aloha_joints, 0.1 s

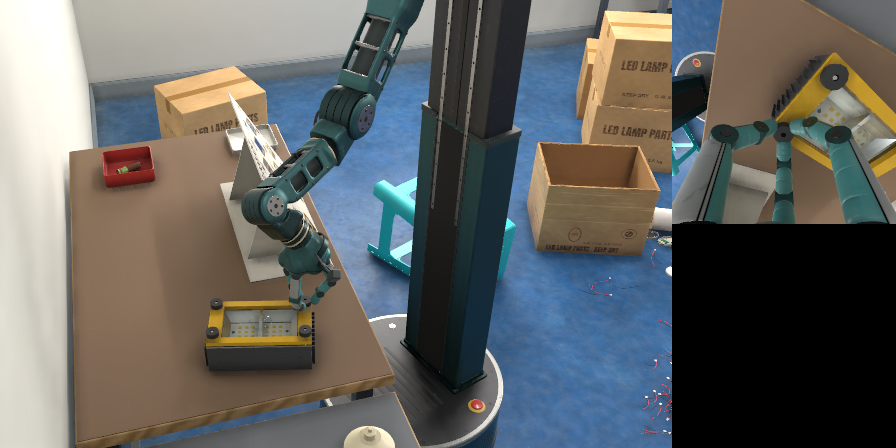R joints -19 33 46 27 -108 46, 458 181 97, 0 -1 -100, 91 -42 1, 18, tips 0 -18 152, 15 8 152, -15 9 152. Torso joints 844. Base. Camera 1058 1179 1117, -45 -67 -58, -83 56 0
[-0.336, 0.582, 0.799, 0.476, -1.885, 0.802, 0.12, 0.000, -0.018, 0.152, 0.015, 0.008, 0.152, -0.015, 0.009, 0.152, 0.844, 0.000, 0.000, 0.000]

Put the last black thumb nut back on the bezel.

[-0.287, 0.440, 1.053, 0.657, -1.718, 1.264, 0.03, 0.000, -0.003, 0.144, -0.004, -0.004, 0.140, 0.002, -0.004, 0.141, 0.844, 0.000, 0.000, 0.000]
